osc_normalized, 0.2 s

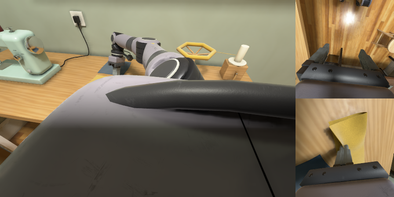R 360 -660 34, 10 37 -92, 21 90 38, 2. L 465 -20 272, 0 0 -100, 0 100 0, 94. Camera 72 -80 478, 12 -70 -70, -99 -17 0

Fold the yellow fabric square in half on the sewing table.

[-0.006, -0.003, -0.038, -0.036, 0.009, 0.000, 0.94, 0.000, 0.000, 0.000, 0.000, 0.000, 0.000, -1.00]
